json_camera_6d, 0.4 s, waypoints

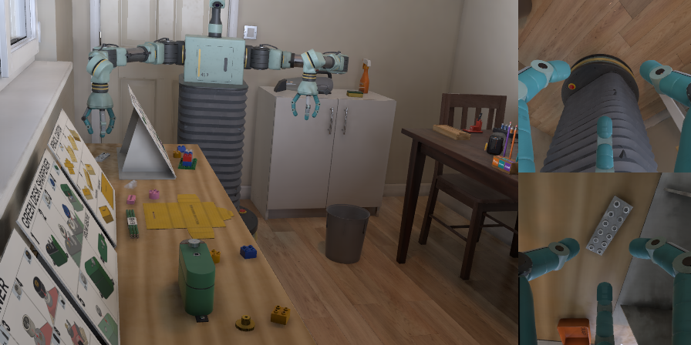R -592 -154 2068, -7 95 30, 99 10 -6, 55, tips 0 -36 147, 31 18 147, -31 18 146. L 203 -254 2426, -7 95 29, 2 29 -96, 76, tips 0 46 147, 39 -23 147, -40 -23 146. Base. Camera 598, 7 -95 -29
{"right": {"position": [-0.592, -0.154, 2.068], "rotation": [0.085, -0.291, 0.953, 0.994, 0.095, -0.060], "gripper": 0.055, "thumb": [0.000, -0.036, 0.147], "index": [0.031, 0.018, 0.147], "middle": [-0.031, 0.018, 0.146]}, "left": {"position": [0.203, -0.254, 2.426], "rotation": [0.997, 0.062, 0.043, 0.023, 0.292, -0.956], "gripper": 0.076, "thumb": [0.000, 0.046, 0.147], "index": [0.039, -0.023, 0.147], "middle": [-0.040, -0.023, 0.146]}, "base": [0.000, 0.000, 0.000]}

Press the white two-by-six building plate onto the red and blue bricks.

{"right": {"position": [-0.587, -0.098, 2.085], "rotation": [0.084, -0.288, 0.954, 0.994, 0.094, -0.059], "gripper": 0.055, "thumb": [0.000, -0.035, 0.147], "index": [0.031, 0.018, 0.147], "middle": [-0.031, 0.019, 0.146]}, "left": {"position": [0.204, -0.253, 2.426], "rotation": [0.997, 0.063, 0.043, 0.023, 0.292, -0.956], "gripper": 0.076, "thumb": [0.000, 0.046, 0.147], "index": [0.040, -0.023, 0.147], "middle": [-0.039, -0.022, 0.147]}, "base": [0.000, 0.000, 0.001]}
